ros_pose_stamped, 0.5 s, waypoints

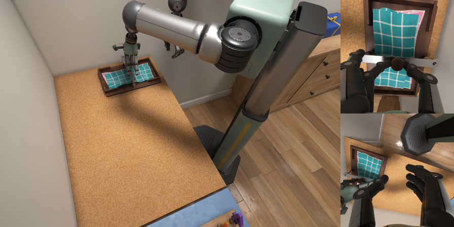R 365 14 270, 1 0 -100, -96 30 -1, 40, tips 0 -29 145, 23 27 147, 0 28 147, -23 28 147. L 615 55 104, 13 15 -98, 77 -63 1, 22, tips 0 21 145, 23 -77 145, 0 -19 146, -23 -87 141. Base. Camera 40 794 903, 21 -55 -81, -89 -44 7
right_pose: {position: {x: 0.3646, y: 0.0144, z: 0.2699}, orientation: {x: -0.593, y: 0.805, z: -0.001, w: 0.003}}
right_gripper: {position: 0.0396}
right_thumb: {thumb_x: 0.0000, thumb_y: -0.0295, thumb_z: 0.1452}
right_index: {index_x: 0.0230, index_y: 0.0275, index_z: 0.1468}
right_middle: {middle_x: 0.0000, middle_y: 0.0278, middle_z: 0.1469}
right_ring: {ring_x: -0.0230, ring_y: 0.0278, ring_z: 0.1468}
left_pose: {position: {x: 0.6151, y: 0.0551, z: 0.1039}, orientation: {x: -0.899, y: -0.427, z: -0.091, w: 0.039}}
left_gripper: {position: 0.0217}
left_thumb: {thumb_x: 0.0000, thumb_y: 0.0206, thumb_z: 0.1446}
left_index: {index_x: 0.0230, index_y: -0.0774, index_z: 0.1448}
left_middle: {middle_x: 0.0000, middle_y: -0.0187, middle_z: 0.1463}
left_ring: {ring_x: -0.0230, ring_y: -0.0871, ring_z: 0.1413}
base: {forward: 0.0000, left: 0.0000, turn_left: 0.000}

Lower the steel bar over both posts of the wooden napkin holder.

right_pose: {position: {x: 0.3643, y: 0.0137, z: 0.2701}, orientation: {x: -0.587, y: 0.809, z: -0.004, w: 0.005}}
right_gripper: {position: 0.0397}
right_thumb: {thumb_x: 0.0000, thumb_y: -0.0296, thumb_z: 0.1451}
right_index: {index_x: 0.0230, index_y: 0.0276, index_z: 0.1467}
right_middle: {middle_x: 0.0000, middle_y: 0.0280, middle_z: 0.1469}
right_ring: {ring_x: -0.0230, ring_y: 0.0279, ring_z: 0.1467}
left_pose: {position: {x: 0.6156, y: 0.0543, z: 0.0917}, orientation: {x: -0.903, y: -0.418, z: -0.092, w: 0.041}}
left_gripper: {position: 0.0083}
left_thumb: {thumb_x: 0.0000, thumb_y: 0.0082, thumb_z: 0.1401}
left_index: {index_x: 0.0230, index_y: -0.0775, index_z: 0.1447}
left_middle: {middle_x: 0.0000, middle_y: 0.0011, middle_z: 0.1379}
left_ring: {ring_x: -0.0230, ring_y: -0.0887, ring_z: 0.1406}
base: {forward: -0.0001, left: -0.0001, turn_left: 0.000}
